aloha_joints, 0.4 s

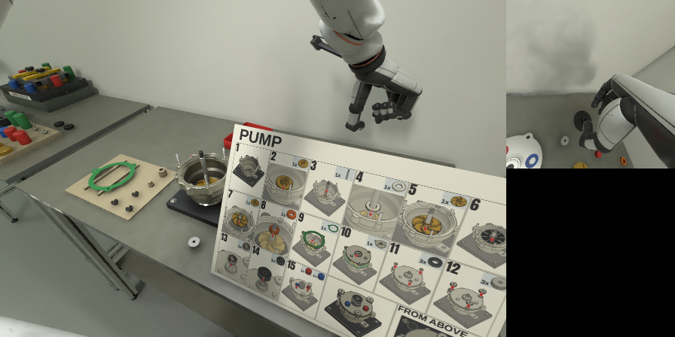R joints 27 39 80 -47 36 48, 717 -400 1009, 2 -4 -100, 55 -84 4, 22, tips 24 36 155, 24 97 156, 9 61 106, -14 57 94, -30 55 85. Torso joints 586. Camera 136 -216 1321, 76 17 -63, 18 -98 -5
[0.479, 0.675, 1.398, -0.816, 0.627, 0.830, 0.16, 0.024, 0.036, 0.155, 0.024, 0.097, 0.156, 0.009, 0.061, 0.106, -0.014, 0.057, 0.094, -0.030, 0.055, 0.085, 0.586]

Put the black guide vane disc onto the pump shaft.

[0.555, 0.810, 1.304, -0.850, 0.564, 0.885, 0.16, 0.024, 0.037, 0.155, 0.024, 0.097, 0.156, 0.009, 0.061, 0.106, -0.014, 0.057, 0.094, -0.030, 0.055, 0.085, 0.586]
